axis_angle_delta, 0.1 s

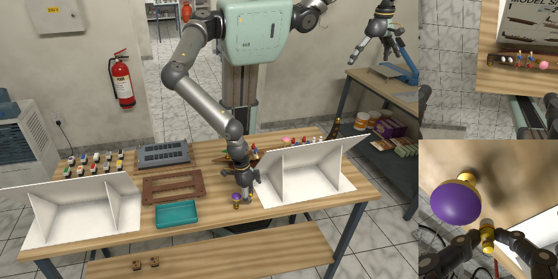R 597 -168 58, 12 21 -97, -87 49 0, 12, tips 0 -16 144, 23 84 143, 0 13 146, -23 86 142. L 418 343 496, 0 0 -100, 0 -100 0, 126, tips 0 76 145, 23 -102 129, 0 -74 147, -23 -102 129. Base. Camera 1271 -446 850, -80 15 -58, 20 98 -3

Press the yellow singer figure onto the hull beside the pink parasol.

right position: 0.2 -0.6 2.6; rotation: -0.11 0.99 -0.10 0.1; gripper: 0.1; thumb: 0.0 1.8 -0.8; index: 0.0 -0.3 0.1; middle: 0.0 -2.6 -1.3; ring: 0.0 -0.2 0.2
left position: 0.0 0.0 0.0; thumb: 0.0 0.0 0.0; index: 0.0 -0.1 -0.1; ring: 0.0 -0.1 -0.1
base: 0.0 0.0 0.0
